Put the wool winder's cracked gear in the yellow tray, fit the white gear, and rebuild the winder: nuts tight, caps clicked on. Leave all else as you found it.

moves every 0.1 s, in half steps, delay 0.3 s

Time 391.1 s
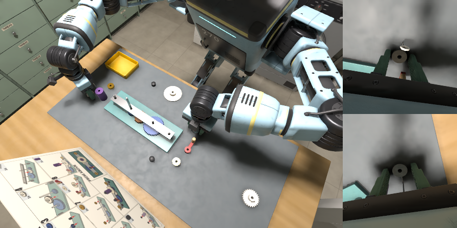C563 R410665359500600500435500576048e436603431 L524666317499600500582500443040e595594291

R524450487500582500500 L554464423501520498500
R531452484500590500500 L557474413501522498500
R534458483501592498500 L559482412500522500500
R538460481500592500500 L561488411500522500500
R541464478500592500500e511470481 L562494409500524500500
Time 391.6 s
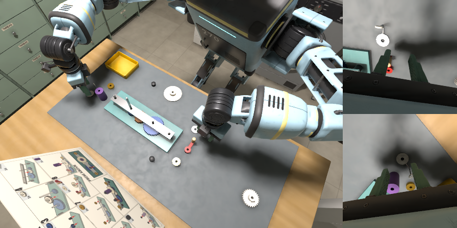C563 R413653357500600500475500597048e437597430 L532655305500600500575500434040e608590291

R542466477500592500500e514468481 L562498409498524499500
R543470475500592500500 L562502409498522499500
R545474476500592500500 L561506411500522500500e537512508
R545474476500592500500 L560510413500524500500e534510509
R548476475498592499500 L556514419498524499500e522508506
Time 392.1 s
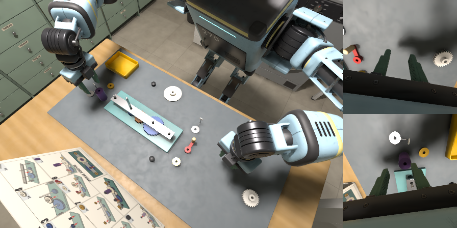C563 R423643352500600500556500583048e440590427 L549652280499600500559501419040e625595293

R549476474498592499500 L552520431498522499500
R549480474500592500500 L537522450498518499500
R549480474500592500500e523472474 L521524469500514500500
R551486475500592500500 L508516486
R552486473500592500500 L502506497
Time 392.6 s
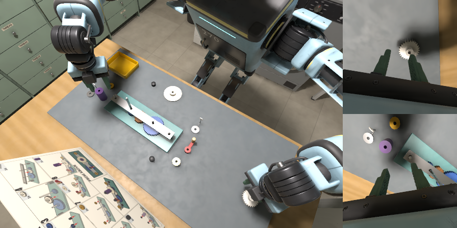C563 R436636345500600500599500512048e444584422 L565655259500600501541501409040e633598294

R552492473500592500500
R550492472500592500500
R552496473500592500500
R553500474498592499500e530480474
R552506473500592500500e533482476
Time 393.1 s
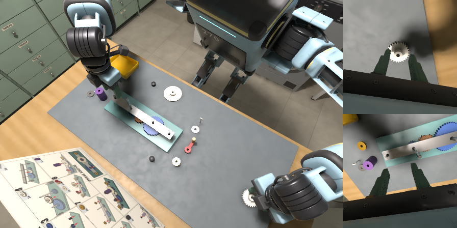C563 R450632338500600500575500433048e451578415 L568658255500600501535501406040e633599294

R549510474500592500500e532490470
R545520476500592500500e528494473
R539528479500588500500e523500477
R525536485500574500500e519502481
R514548492498556499500
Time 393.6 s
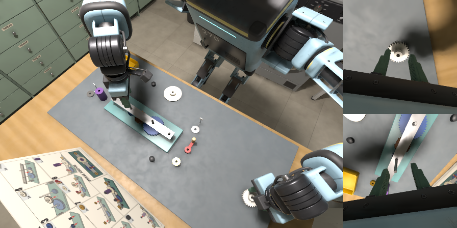C563 R464633331500600500498500400048e459574407 L568658255500600501535501406040e633599294

R507568497498530499500
R503584502500510500500
R502574501
R500550500
R500524500
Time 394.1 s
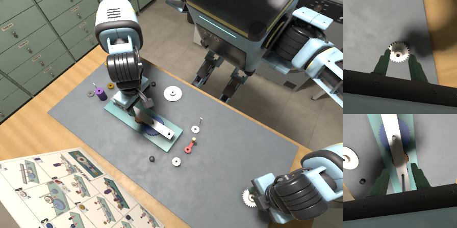C563 R470645327500600500443500418048e462576403 L568658255500600501535501406040e633599294

hold
hold
R500500500500500500473
hold
hold
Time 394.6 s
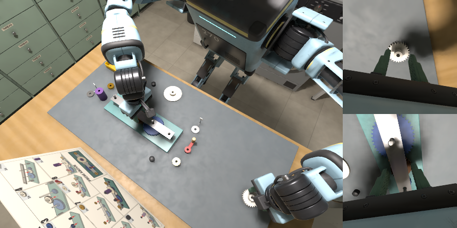C563 R470657327500600500443500418048e461582401 L568658255500600501535501406040e633599294

hold
R500498500 L497500501
R500482500 L493506500
R500460500 L490514501
R500442500 L493522500
R500434500 L497526501
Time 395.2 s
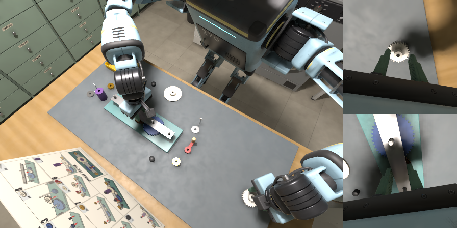C563 R470657327500600500443500418031e461582401 L568658255500600501535501406040e633599294

R501430498 L499518502
R501430498
R500434500
R501444503
R510468518
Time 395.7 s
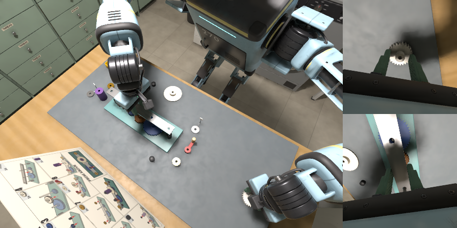C563 R470642327500600500443500418031e462575403 L566663255500600501535501406040e632600294

R525496536
R534528551 L500500500
R541550560
R539570559501500498500e478496529
R534580551e482504517
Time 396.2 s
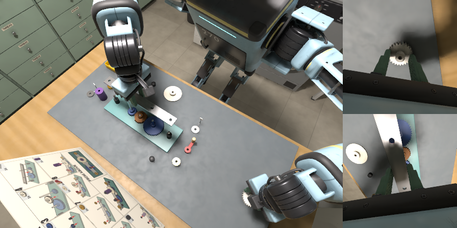C563 R473631331499600500443500418031e463569407 L566663255500600501535501406040e632600294

R527586540e488512504
R522586530e490522494
R515578521
R507568511
R504550505
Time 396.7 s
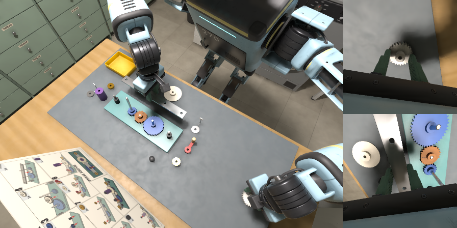C563 R482650345500600500442500418031e457569413 L566663255500600501535501406040e632600294

R502532501
R500514500
hold
hold
R500502500500500500515
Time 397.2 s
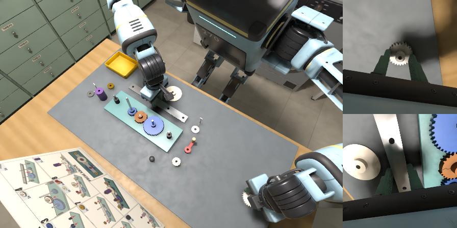C563 R484666348500600500443500418031e456575410 L566663255500600501535501406040e632600294

R500502500500500500510
hold
hold
R500494500
R498486499
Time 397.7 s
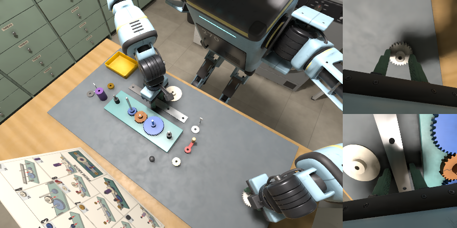C563 R484667348500600500443500418041e456575410 L566663255500600501535501406040e632600294

R495470492
R487454483
R475448468
R459456452
R452470440
R451486435
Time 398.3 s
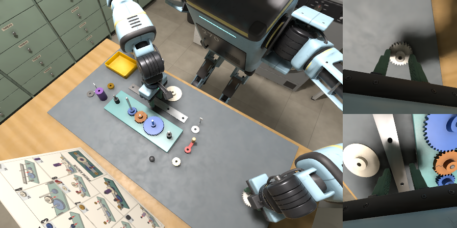C563 R483661346500600500443500418041e456573411 L566663255500600501535501406040e632600294

R458502442
R468516457
R478526475
R490528489
R499522497
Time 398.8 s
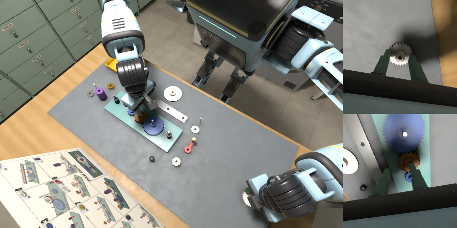C563 R472654331501600501443501418041e459579405 L566663255500600501535501406040e632600294

hold
hold
hold
R500500500500500500470 L500500500500500500471
hold
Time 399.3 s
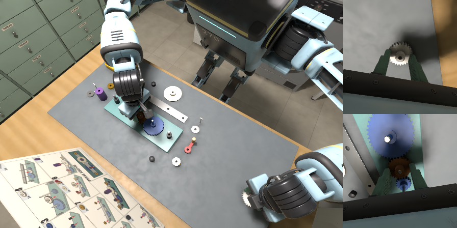C563 R469660328500600500443500418041e460584402 L566663255500600501535501406040e632600294

R500500500
hold
hold
hold
R500486500 L495490504500502500500
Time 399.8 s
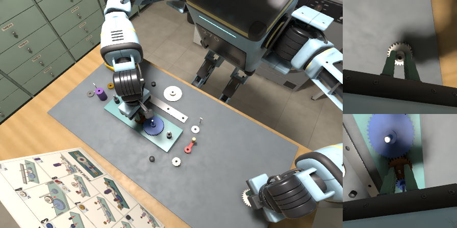C563 R469659328500600500443500418019e460584402 L566663255500600501535501406019e632600294

R499460502 L484470511498506499500
R499432502 L463456527498510499500
R500418500 L442452545500512500500
R500412500 L428456557502514501500
R501412498 L421464560500514500500
R495420509 L419470561500514500500e441474492
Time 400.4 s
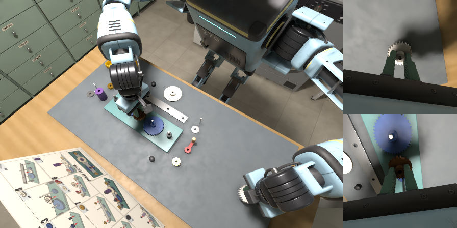C563 R469649328500600500443500418019e460580403 L560657259500600500530500405019e630598293

R491436527 L415474563500514500500e438474495
R480456551e479460553 L414478565500514500500e432478496
R470476576 L416482566502516501500e428482499
R464492590 L416482566502516501500e426484502
R463508595e440502590 L416484566500514500500e421484506
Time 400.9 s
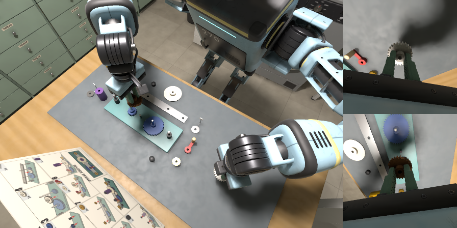C563 R468629332500600500443500418019e462570407 L539648275500600500518500402019e616592291

R463514592e443514590 L414486565500514500500e418484511
R463520592e446524589 L414490565500514500500e417486517
R464522593e452528590 L416490566500514500500
R465526591e460528588 L417490564499516502500
R465530589e464538586 L417494564499516502500
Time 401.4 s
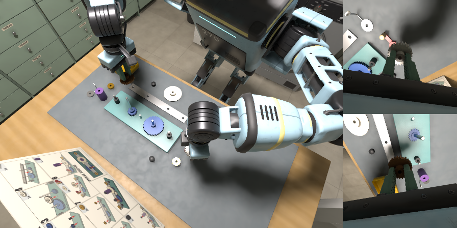C563 R458629356500600500443500418019e449567430 L516644292500600500504500400019e595588292

R464534586e468546588 L416496566500514500500
R464540586 L414498565500514500500
R466542587 L414500565501514503500
R470544580 L417502564501514503500
R476548567 L419506563500516500500
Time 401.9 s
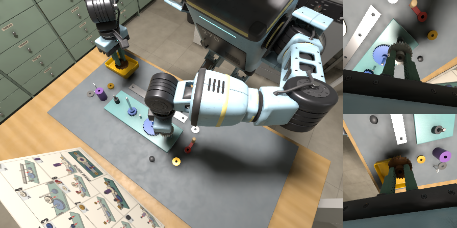C563 R448637380500600500443500418019e437576454 L493642310501600500490500400019e571585300

R483546548 L429512555500514500500
R488540528 L444520546499510502500
R495526511 L465530528499506502500
R501512503 L487538511
L499538502
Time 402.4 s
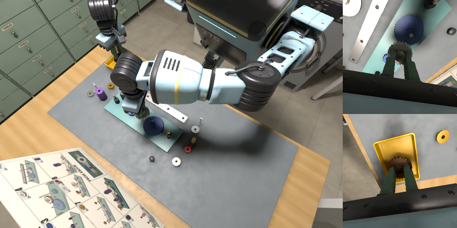C563 R441650398500600500443500418019e435586473 L472644326500600500477501403019e549589314

L501530498
L501518498
hold
hold
L500500500
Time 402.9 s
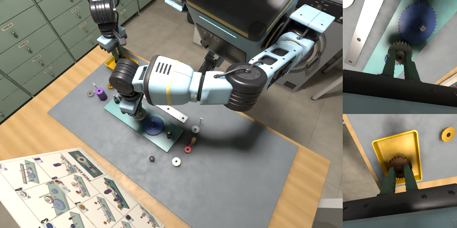C563 R441652398500600500443500418019e435588475 L469653328500600500475500403019e545593317

hold
R498510499 L500502500
R499530497
R499542497e497506493 L500506500
R500542500 L501512498
R500530500 L503512499
R500520500 L500506500
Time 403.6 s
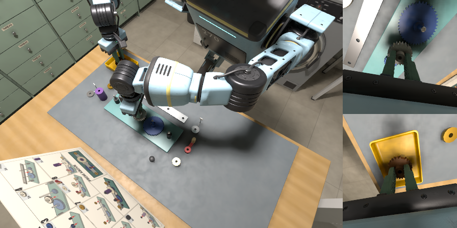C563 R441656398500600500443500418019e434589474 L469653328500600500475500403019e545594316

hold
R502502501 L500500500
hold
hold
hold
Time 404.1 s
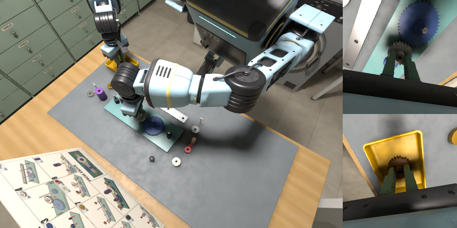C563 R441662398500600500443500418019e434590473 L469655328500600500475500403019e545595316

L500514500
L500526500
L500524500
L500514500
hold
hold
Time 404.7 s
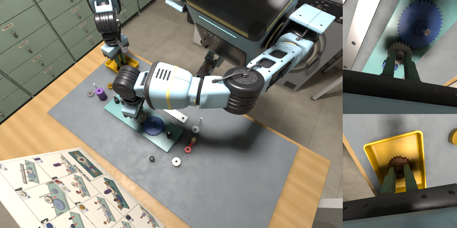C563 R441662398500600500443500418019e434591473 L469659328500600500475500403019e545597316

R500502500500500500529 L500502500500500500527
hold
hold
hold
R500496500 L500494500
R500484500 L504474500500488500500
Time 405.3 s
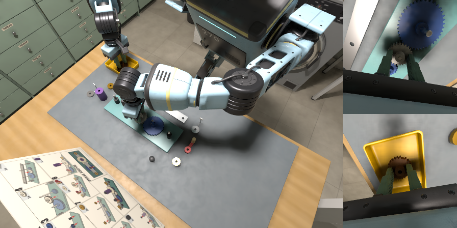C563 R441662398500600500443500418036e434591473 L469660328500600500475500403039e545598316

R502468497e501498503 L514450497500476500500e516462493
R517458480e502478485 L538432491500462500500
R533456461 L566430484500452500500
R552460438 L588444479500446500500
R566472423 L600464474500446500500
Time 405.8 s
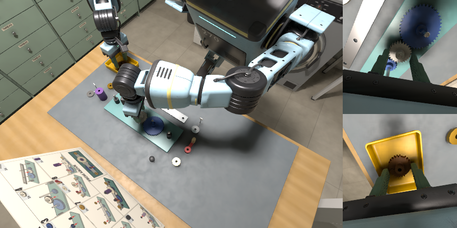C563 R441659398500600500443500418048e434590473 L470655328500600500484500401046e546594315

R573484415e510468403 L606482476501446498500
R574492414 L608494477501448498500
R572498413 L611506476501446498500
R573506415 L608518477501446498500
R573510415 L597528479501448498500e590498475
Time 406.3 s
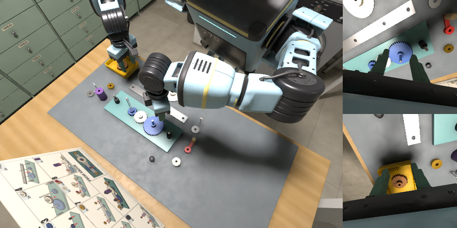C563 R455650381500600500443500418048e435582454 L493642323499600499531500405046e567582303

R572516417 L581536482501450498500
R566524423 L555536487500456500500
R555534433e538512422 L533534492500468500500
R537536455 L514522497501482498500
R521534477
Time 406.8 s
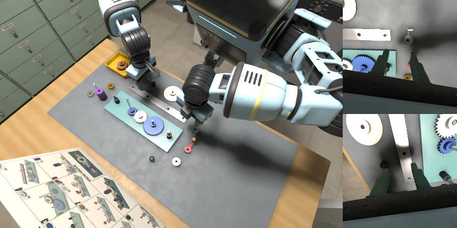C563 R475652358500600501442501418048e443580426 L519647317499600500572500431046e592581294

R507522492
hold
hold
hold
R502520501 L500530500
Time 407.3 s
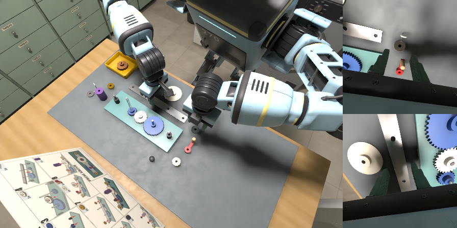C563 R484660348500600501442501418048e449584413 L524652316500600500582500443046e596583293

R502538501 L502558501
R502536501 L502564501
R500520500 L500552500
R500508500 L501536503
L499522502
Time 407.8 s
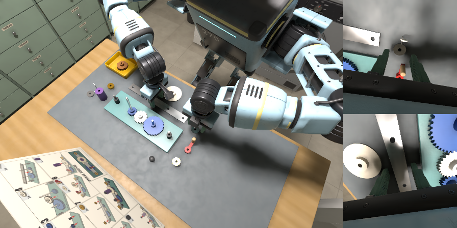C563 R484665348500600500443500418048e449586413 L524660316500600500582500443046e595586293

L500510500
hold
hold
hold
L500492500
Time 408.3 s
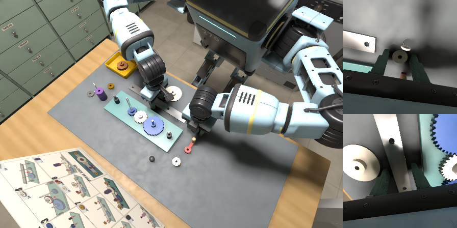C563 R484667348500600500443500418048e449587412 L524667317500600500582500443046e594591292

L502482497e505484503
L510468483
L521458466
L532446451
L536442445
L534444448
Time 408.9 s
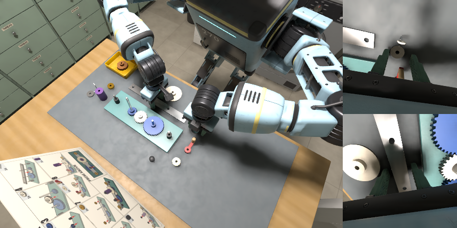C563 R484667348500600500443500418048e449587412 L525662314500600500582500443046e596588292

L528452454
L520466463
L513476475
L507488488
hold
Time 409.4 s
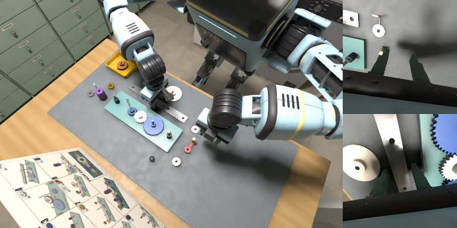C563 R484667348500600500443500418048e449587412 L534648301500600500582500443046e609585292

hold
hold
R500500500500500500473 L500500500
hold
hold
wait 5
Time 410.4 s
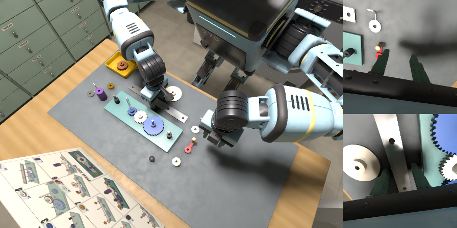C563 R484667348500600500443500418047e449587412 L535646299500600500582500443046e612585293

R500486500
R499464497
R495436490
R489414484
R482402475
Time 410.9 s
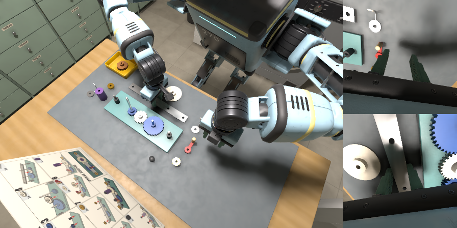C563 R484665348500600500443500418031e449587412 L535646299500600500582500443046e612585293

R475402464
R469412455
R463424445
R460442443
R462468447
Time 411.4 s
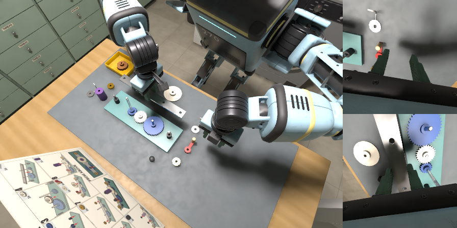C563 R480641341500600500443500418031e452578413 L535645299500600500582500443046e612585293

R472496457
R483516473
R491520488
R498512496
hold
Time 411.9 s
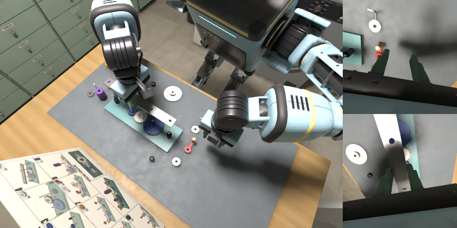C563 R471632328501600501443501418031e459578405 L535646299500600500582500443046e612585293

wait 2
R500500500
R500502500
R500508500
R500512500
hold
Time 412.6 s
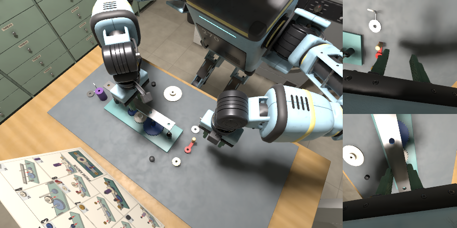C563 R470634327500600500443500418031e460580404 L535646299500600500582500443046e612585293

hold
hold
R500532500
R500562500
R500564500
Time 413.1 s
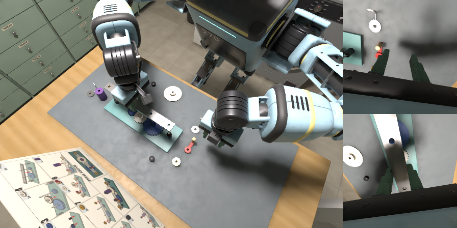C563 R470636327500600500443500418031e459581403 L535646299500600500582500443046e612585293

R501542498
R500528500
R502520501
R500510500
R500502500
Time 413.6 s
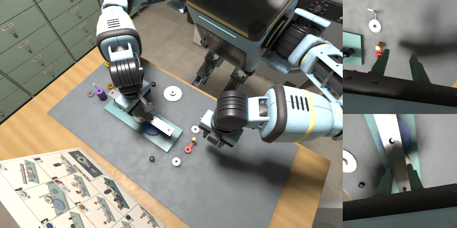C563 R470648327500600500443500418031e458586403 L535646299500600500582500443046e612585293

hold
hold
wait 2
R500516500
R500532500e499510497
R500532500e500510496
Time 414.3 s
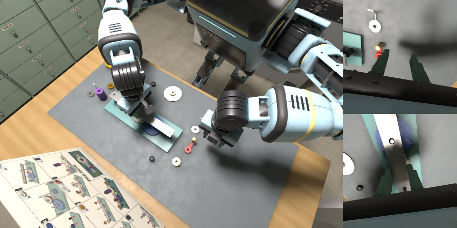C563 R471651327500600500443500418031e457587403 L535646299500600500582500443046e612585293

R500518500e500504500
hold
hold
hold
R500500500500500500515
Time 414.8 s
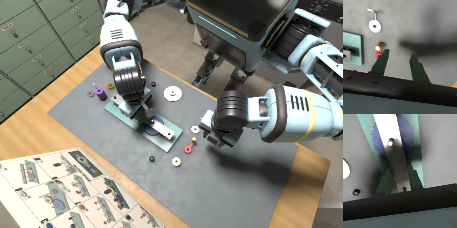C563 R470657327500600500443500418031e457589402 L535646299500600500582500443046e612585293

hold
hold
hold
L499500502
R500492500 L491498515e489488503
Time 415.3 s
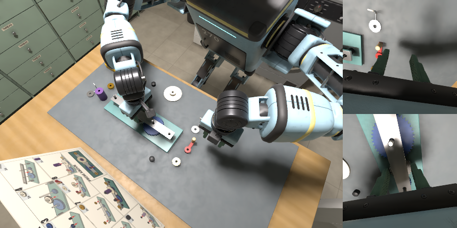C563 R471657327500600500443500418046e457589402 L535646299500600500582500443046e612585293

R497480501500498500500 L479496534
R482462510500488500500 L466498552
R462454519500478500500 L462506563
R439458531500464500500 L463516562
R424468540500454500500 L469522551
R414478546500452500500 L479528534
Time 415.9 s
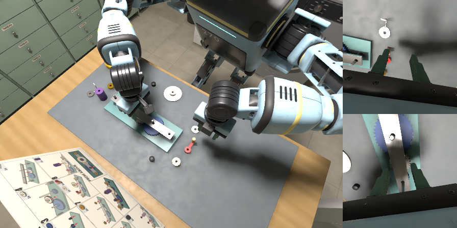C563 R468651328500600500448500415046e456587403 L530645307500600500582500443046e607583293

R412486545500450500500 L490526517e483502501
R413492547500450500500 L497516505
R413496547500450500500
R413498547500450500500 L500500500
R414504546500450500500
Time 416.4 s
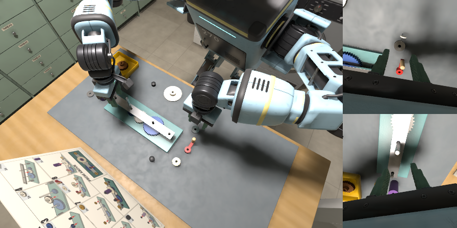C563 R447644339500600500488500401046e447586415 L524651317500600500582500443046e596583294

R411510546500450500500
R414514546500450500500
R424520540499450502500
R437526534501452503500
R458528523502460501500
